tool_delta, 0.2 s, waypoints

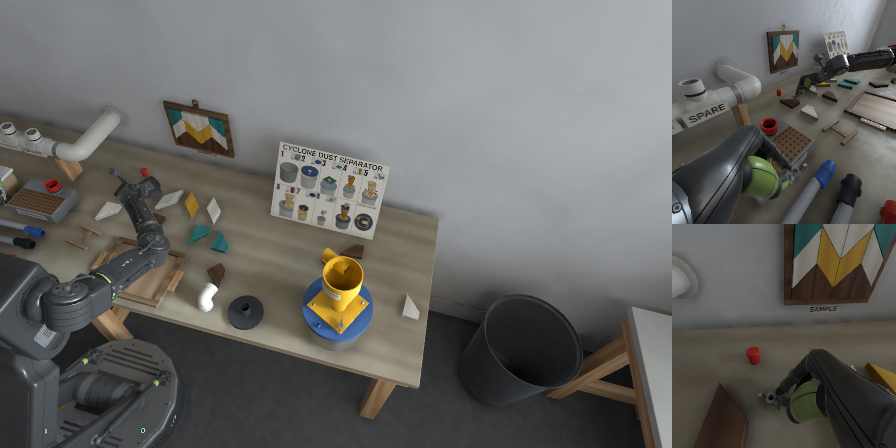R -678 1293 1109, -46 82 35, 60 0 80, 0, tips 14 39 124, 17 52 126, 6 43 69, -10 40 61, -21 40 55. L -1098 1188 944, 42 82 -38, -68 1 -74, 0, tips 16 -40 124, 16 -53 125, 7 -45 62, -10 -43 56, -22 -42 51. Base. Camera 1314, 6 80 60, 100 -7 0

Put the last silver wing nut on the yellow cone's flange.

R505500494499500501500t505522491i503479489m500500498r500500498l500500499 L500500500500499500501t503480492i504520491m500501501r500500500l500500500 B500500500
